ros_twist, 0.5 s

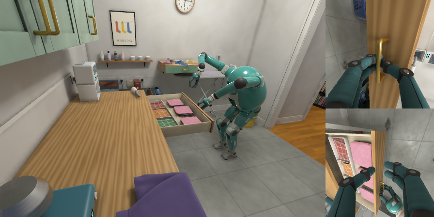R 568 -132 942, 42 10 -90, -90 -7 -43, 20, tips 0 -19 146, 12 18 147, -12 18 146. L 612 121 794, 85 0 -53, 53 -1 85, 0, tips 0 3 143, 12 -2 145, -12 -3 145. Base. Camera 1302 1295 1433, -25 -86 -44, -97 26 3

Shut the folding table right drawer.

right_twist: {linear: {x: 0.000, y: 0.000, z: 0.000}, angular: {x: 0.00, y: 0.00, z: 0.00}}
right_gripper: {position: 0.021}
right_thumb: {thumb_x: 0.000, thumb_y: 0.000, thumb_z: 0.000}
right_index: {index_x: 0.000, index_y: 0.000, index_z: 0.000}
right_middle: {middle_x: 0.000, middle_y: 0.000, middle_z: 0.000}
left_twist: {linear: {x: 0.000, y: 0.000, z: 0.000}, angular: {x: 0.00, y: 0.00, z: 0.00}}
left_gripper: {position: 0.000}
left_thumb: {thumb_x: 0.000, thumb_y: 0.000, thumb_z: 0.000}
left_index: {index_x: 0.000, index_y: 0.000, index_z: 0.000}
left_middle: {middle_x: 0.000, middle_y: 0.000, middle_z: 0.000}
cmd_vel: {linear: {x: 0.018, y: 0.000}, angular: {z: 0.000}}
